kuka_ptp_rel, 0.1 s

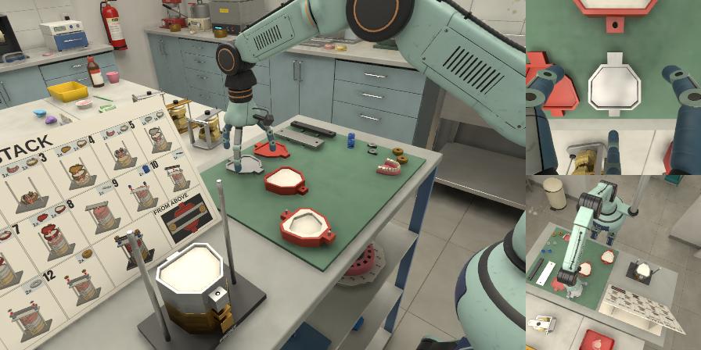R joints -5 46 61 -1 65 -55, 626 55 57, 0 0 -100, 50 87 0, 136, tips 0 -76 146, 66 38 147, -66 38 147. Torso joints 280. Base. Camera 49 588 476, 59 -61 -53, -74 -67 -5

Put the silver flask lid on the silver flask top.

PTP_REL {A1 0.01, A2 0.13, A3 -0.10, A4 0.00, A5 -0.03, A6 -0.01}
